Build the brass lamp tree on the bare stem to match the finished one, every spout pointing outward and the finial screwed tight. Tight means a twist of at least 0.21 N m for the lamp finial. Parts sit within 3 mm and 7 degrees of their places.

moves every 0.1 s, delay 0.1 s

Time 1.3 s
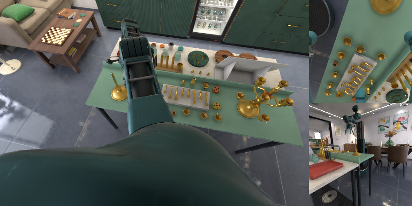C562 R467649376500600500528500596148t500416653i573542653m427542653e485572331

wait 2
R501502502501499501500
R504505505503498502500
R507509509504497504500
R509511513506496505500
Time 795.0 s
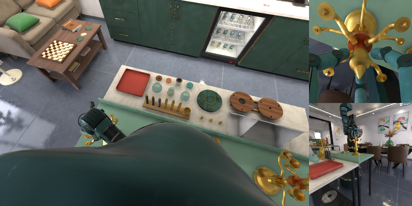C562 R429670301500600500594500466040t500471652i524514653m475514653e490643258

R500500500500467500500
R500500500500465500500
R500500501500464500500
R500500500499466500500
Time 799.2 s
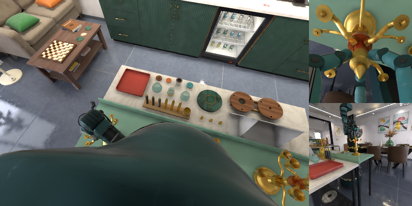C562 R429670301500600500591500458031t500475653i520512652m480511652e491643258

Rt500496500
Rt500498500
hold
R500500500500499500500
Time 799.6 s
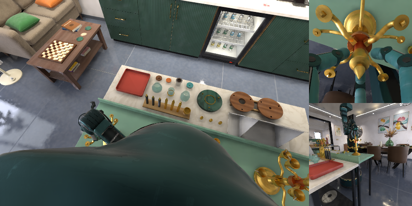C562 R429670301500600500591500458041t500471652i525514653m476514652e491643258

R500500500500491500500
R500500500500482500500
R500500500500474500500
R500500501500469500500
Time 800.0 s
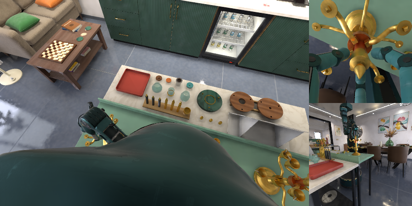C562 R429670301500600500597500474041t500471652i525515653m475514652e490643259

R500500501499466500500
R500500500499464500500
R500500500500465500500
R500500500500467500500
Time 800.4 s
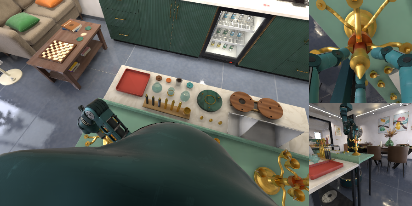C562 R429670301500600500597500523041t500471652i525515653m475514652e488642263

R500500500499471500500
R500499500499476500500
R500500500500486500500
R500500500500495500500
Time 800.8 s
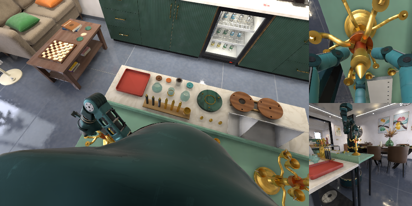C562 R429670301500600500581500558041t500471652i525515653m475514652e484641268

hold
hold
hold
Rt500505500i495497500m504498500
hold
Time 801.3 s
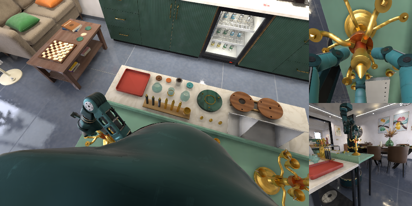C562 R429670301500600500581500559041t500471652i525514653m475514652e484640268

Rt500505500i495497500m504498500
Rt500505500i495497500m504497500
Rt500505500i499499500m504498500
Rt500499500m504497500
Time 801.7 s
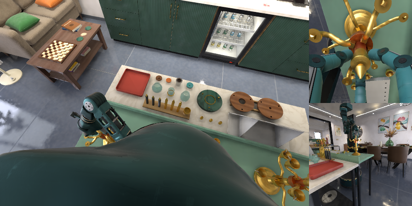C562 R429670301500600500581500559029t500477653i520512653m480511653e484640268

R501500500500504500500t500504498i494497497m504498498
R500501500500511500500t500510496i486492494m511494495
R500500500500518500500t500514494i482490491m514492492
R500500500500522500500t500513495i484490492
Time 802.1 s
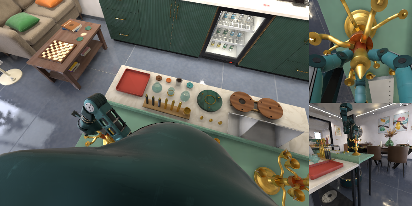C562 R429670301500600500586500551027t500478652i519511653m482510652e485641267

R500500500500526500500
R500499500500529500500
R500499500500530500500
R500500500501530500500
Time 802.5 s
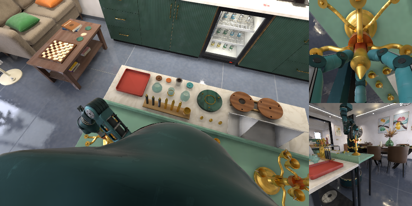C562 R429670301500600499599500515026t500478652i519511653m482510652e488642264

R500500500501529500500
R501500500500528500500
R500500500500525500500
R500500500500521500500t500513494i484490491m514492492
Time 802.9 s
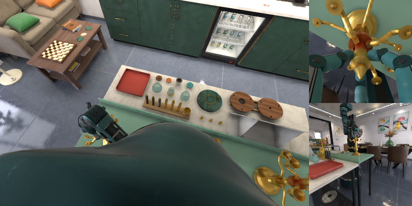C562 R428670301500600500596500471026t500478652i519511653m482510652e490643259

R500499500501515500500t500512495i485490493m514492493
hold
R500500500500502500500
hold
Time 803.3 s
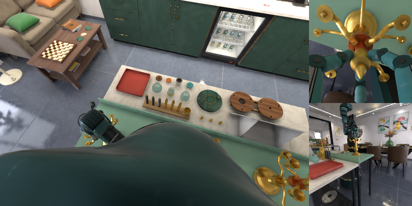C562 R428670301500600500591500458026t500478652i519511653m482510652e491643258

hold
Rt500506498i492495497m507496497
Rt500501500i500500501m501500500
Rt500499500i501500500m499500500
Rt500498500i501501500m499501500
Rt500498499i501501499m498501499
Rt500498499i502501499
Rt500496500i504503500m495503500
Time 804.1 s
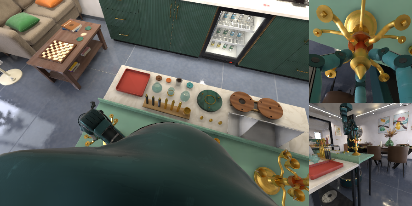C562 R428670301500600500591500458032t500475652i521512653m480512652e490643258

Ri504502500
hold
hold
R501499500500495500500
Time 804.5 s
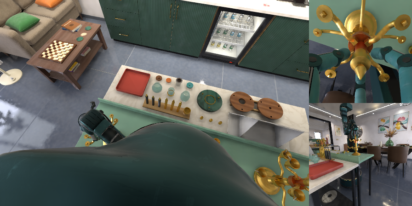C562 R428670301500600500591500458040t500472653i525515653m475514652e490643258

R501499500500486500500
R500499500500478500500
R500500500500471500500
R500500501500467500500
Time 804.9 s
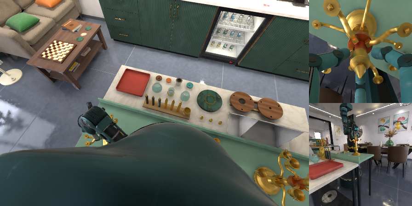C562 R428670301500600500598500479041t500472653i525515653m475514652e490643259

R501500501500465500500
R500500500500465500500
R500500500499465500500
R500500500499468500500
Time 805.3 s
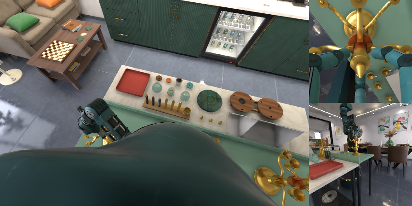C562 R429670301500600500596500529041t500472653i525515653m475514652e488642263

R500500500500473500500
R500500500500481500500
hold
hold
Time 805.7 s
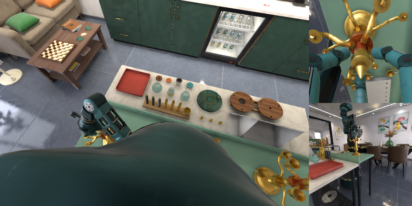C562 R429670301500600500581500559041t500472653i525515653m475514652e484641268

hold
Rt500505500i495497500m504498500
hold
Rt500505500i495497500m504498500
Rt500505500i495497500m504498500
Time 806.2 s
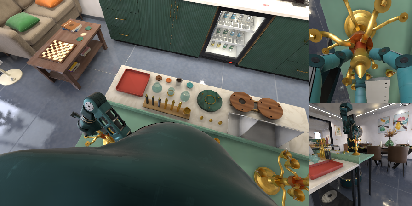C562 R429670301500600500581500559033t500476653i521512653m478513652e484640268

Rt500501500i499499500m504498500
Rm504498500
R501500500500504500500t500503499i497498499m501500500
R500501500500510500500t500509496i489493495m507496496
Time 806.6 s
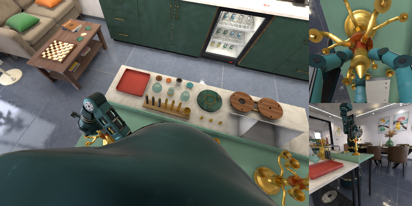C562 R429670301500600500581500559030t500476653i521512653m481511653e484640268

R500501500500517500500t500514494i483490491m513492492
R501501500500523500500t500514494m514492492
R501500500500527500500t500513495m513492494
R501500500500529500500t500514494i483490491m514492493
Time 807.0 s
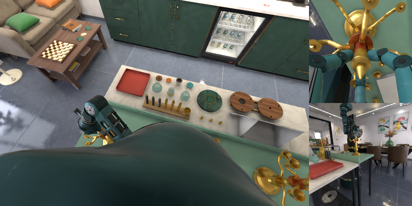C562 R429670301500600500593500536026t500478652i519511652m482510652e486641266

R501500500500530500500t500515494i481489491m516491492
R501500499500530500500t500517493i479488489m518489490
R501500499500529500500t500518492i479487488
R501500500500528500500i479487488
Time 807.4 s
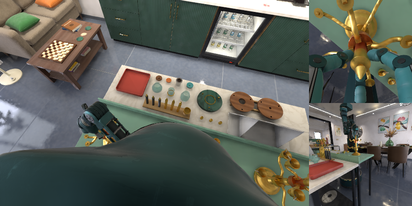C562 R429670301500600500600500494026t500478652i519511653m482510652e489643261

R501500500500525500500i479487488
R501500500501521499500
R501500500501515499500
R501500500500507500500
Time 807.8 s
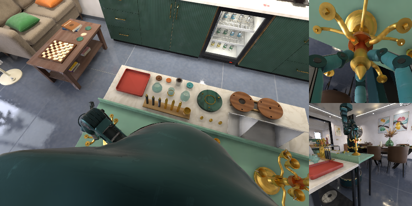C562 R429670301500600500592500462026t500479652i519511653m482510652e491643258

hold
R501500500500500500500t500515494i482489491m516491492
Rt500513494i484490492m514492493
Rt500515493i482489490m516490491
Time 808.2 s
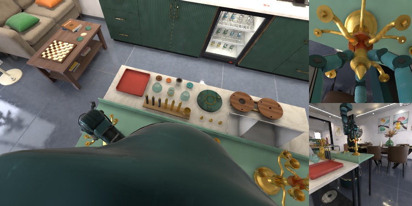C562 R428670301499600500591501458026t500478653i519511653m482510652e491644258

Rt500508497i490494496m508495496
Rt500501500i499500500m501500500
Rt500499500i501500500m499500500
R501500500t500499500i501501500m499501500
Rt500498499i502501499m498501499
Rt500498500m498501500
Rt500495499i504503499m495503500
Rt500496500i504502500m496502501
hold
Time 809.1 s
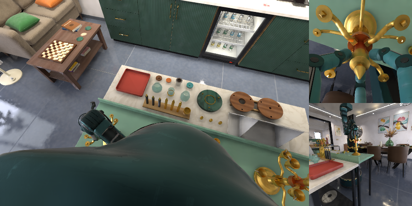C562 R429670301500600500591500458037t500472652i523513652m477513652e491644258

hold
R500500500500495500500
R500500500500487500500
R500500500500478500500
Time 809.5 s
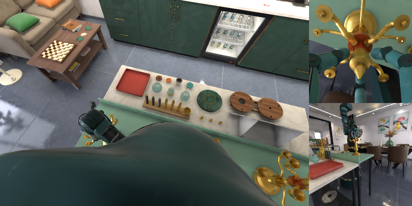C562 R429670301500600500593500462041t500471653i525514652m476514653e491643258

R500500500500471500500
R500500500500467500500
R500500500499465500500
R500500501499464500500
